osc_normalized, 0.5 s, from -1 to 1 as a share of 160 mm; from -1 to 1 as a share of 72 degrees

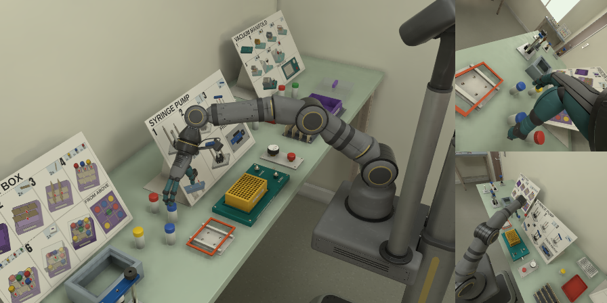R 509 360 124, 0 1 -100, 4 100 1, 81, tips 12 -15 101, 17 93 102, 3 94 103. Base. Camera -131 1202 974, 42 -72 -56, -87 -50 -1

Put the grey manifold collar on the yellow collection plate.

[0.002, 0.011, -0.005, -0.002, 0.000, 0.000, -1.00, 0.000, 0.000, 0.000, 0.000, 0.000, 0.000, 0.000, 0.000, 0.000, 0.114, 0.826, 0.002]
